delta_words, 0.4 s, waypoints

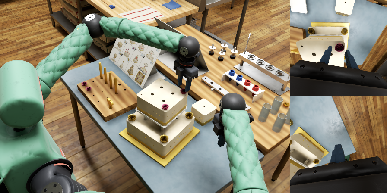R 313 886 728, 0 100 0, 36 0 -93, 0. L 187 830 1017, 0 100 0, 58 0 -81, 42. Base. Camera 1151, 1 66 75, 100 -1 0

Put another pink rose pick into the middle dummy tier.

R left 1 L left 70 up 25 away 40 tipaway 0 close 1 B500500500
